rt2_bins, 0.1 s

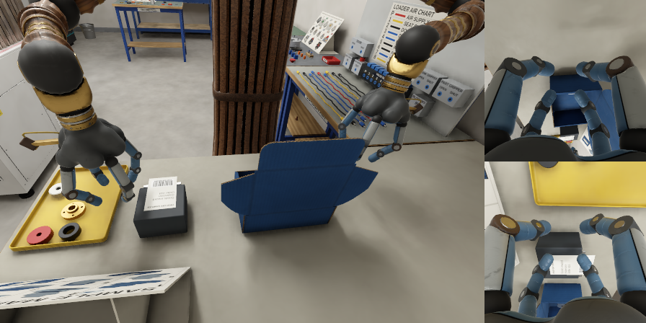R 660 -427 123, 0 5 -100, -76 65 3, 69, tips 0 -44 179, 45 0 179, 0 45 179, -45 0 179. L 581 236 157, 14 -17 -98, 65 76 -4, 55, tips 0 37 179, 37 0 179, 0 -37 179, -37 0 179. Base. Camera 1075 -183 549, -76 12 -64, 11 99 6

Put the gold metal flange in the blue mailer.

0 133 111 123 127 129 128 164 128 128 128 128 128 128 128 128 128 128 128 128 128 128 128 128 128 128 184 128 128 128 128 128 128 128 128 128 128 128 128 128 128 128
